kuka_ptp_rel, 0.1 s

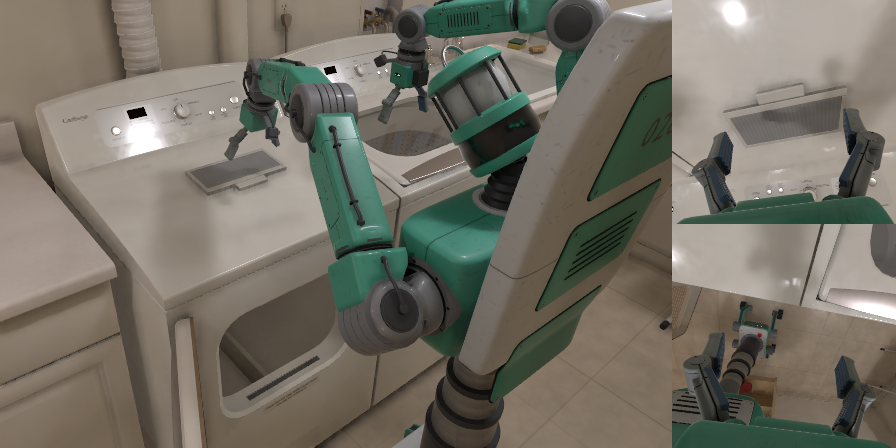R joints 165 1 18 92 -6 -74 19, 462 -185 1144, 0 0 -100, 0 -100 0, 116. L joints 132 -15 8 53 -1 -62 19, 688 99 1035, 27 2 -96, -3 100 1, 116. Torso joints 230. Camera -409 768 1664, 63 -55 -55, -63 -78 6

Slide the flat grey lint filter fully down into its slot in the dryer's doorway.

L: PTP_REL {A1 -0.90, A2 -0.21, A3 -0.14, A4 -0.75, A5 -0.07, A6 0.13, A7 0.16}
